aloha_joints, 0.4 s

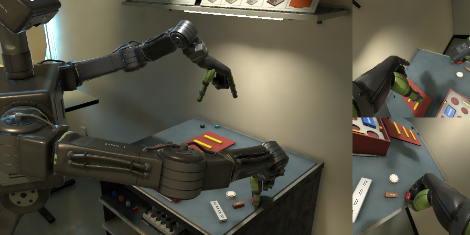R joints 82 24 -99 52 123 -51 -56, 619 -109 26, 0 0 -100, 34 94 0, 12, tips 15 27 125, 15 65 126, 6 43 74, -10 40 66, -21 39 60. L joints 94 26 -69 91 61 -95 58, 567 88 281, 0 0 -100, -100 0 0, 72, tips 15 12 123, 15 -106 124, 6 -43 75, -10 -40 66, -21 -39 60. Torso joints 379. Base. Camera 202 -884 640, 21 90 -38, 97 -24 -2
[1.641, 0.457, -1.210, 1.587, 1.059, -1.651, 1.015, 0.75, 0.015, 0.012, 0.123, 0.015, -0.106, 0.124, 0.006, -0.043, 0.075, -0.010, -0.040, 0.066, -0.021, -0.039, 0.060, 1.431, 0.420, -1.723, 0.907, 2.143, -0.887, -0.984, 0.13, 0.015, 0.027, 0.125, 0.015, 0.065, 0.126, 0.006, 0.043, 0.074, -0.010, 0.040, 0.066, -0.021, 0.039, 0.060, 0.379, 0.000, 0.000, 0.000]

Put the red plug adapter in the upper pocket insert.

[1.641, 0.458, -1.209, 1.589, 1.059, -1.652, 1.015, 0.74, 0.015, 0.012, 0.123, 0.016, -0.106, 0.124, 0.006, -0.043, 0.075, -0.010, -0.040, 0.067, -0.021, -0.039, 0.060, 1.495, 0.456, -1.714, 1.005, 2.121, -0.929, -0.925, 0.00, 0.016, 0.040, 0.121, 0.017, 0.052, 0.121, 0.006, 0.044, 0.070, -0.010, 0.040, 0.062, -0.020, 0.040, 0.056, 0.380, 0.000, 0.000, -0.001]
